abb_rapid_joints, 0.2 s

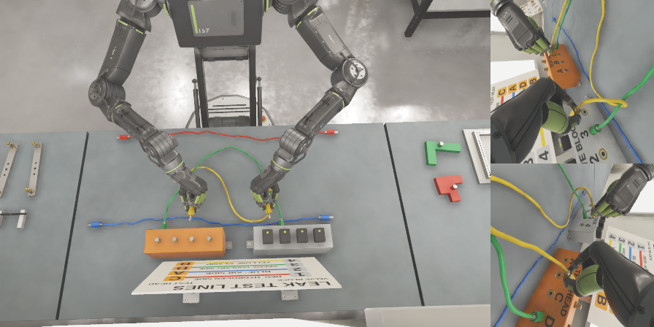R joints 56 29 -55 88 49 -52 -51, 637 -98 105, 69 -17 -71, 15 98 -9, 4, tips 15 33 124, 16 58 125, 7 45 62, -10 43 55, -22 42 51. L joints 65 38 -69 87 62 -43 -52, 640 131 103, 68 15 -72, -12 99 9, 4, tips 15 -32 124, 16 -58 125, 7 -45 63, -10 -43 56, -22 -42 51. Torso joints 450. Base. Camera 937 59 1140, -39 1 -92, 4 100 -1
T_ROB_R: MoveAbsJ [55.9,29.5,-55.2,87.8,49.2,-52.2,-50.9], vmax, fine, tool0;
T_ROB_R: g_MoveTo 3.8;
T_ROB_R: Set_thumb [15.5,32.9,124.1];
T_ROB_R: Set_index [15.8,58.2,124.9];
T_ROB_R: Set_middle [7.0,45.2,62.1];
T_ROB_R: Set_ring [-9.7,43.4,55.3];
T_ROB_R: Set_little [-22.0,41.9,50.6];
T_ROB_L: MoveAbsJ [65.0,37.8,-69.1,86.7,62.0,-42.7,-51.8], vmax, fine, tool0;
T_ROB_L: g_MoveTo 4.0;
T_ROB_L: Set_thumb [15.2,-32.5,123.7];
T_ROB_L: Set_index [15.8,-58.4,125.1];
T_ROB_L: Set_middle [6.9,-44.7,62.8];
T_ROB_L: Set_ring [-10.5,-43.2,55.7];
T_ROB_L: Set_little [-22.0,-41.8,50.9];
Set_torso [449.9];
Set_base [0.0,0.0,0.0];

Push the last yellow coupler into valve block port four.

T_ROB_R: MoveAbsJ [57.0,29.4,-55.8,82.6,59.5,-48.5,-63.6], vmax, fine, tool0;
T_ROB_R: g_MoveTo 0.0;
T_ROB_R: Set_thumb [20.0,60.9,112.5];
T_ROB_R: Set_index [20.8,34.2,113.9];
T_ROB_R: Set_middle [6.9,45.3,62.6];
T_ROB_R: Set_ring [-9.9,42.9,55.5];
T_ROB_R: Set_little [-21.7,41.9,50.6];
T_ROB_L: MoveAbsJ [65.8,36.6,-69.9,81.1,74.3,-40.0,-67.6], vmax, fine, tool0;
T_ROB_L: g_MoveTo 0.0;
T_ROB_L: Set_thumb [18.4,-59.0,112.9];
T_ROB_L: Set_index [20.7,-33.5,114.0];
T_ROB_L: Set_ring [-10.2,-42.8,55.6];
T_ROB_L: Set_little [-21.3,-40.9,51.6];
Set_base [-0.2,0.0,0.0];
